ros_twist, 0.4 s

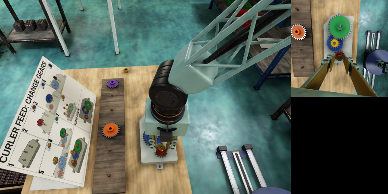R 735 -285 74, 0 0 -100, -99 11 0, 37. Base. Camera 808 -12 719, -3 -62 -78, -100 6 -1

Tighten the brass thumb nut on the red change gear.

twist: {linear: {x: 0.000, y: 0.000, z: 0.000}, angular: {x: 0.00, y: 0.00, z: 1.55}}
gripper: {position: 0.037}
cmd_vel: {linear: {x: 0.000, y: 0.000}, angular: {z: 0.000}}
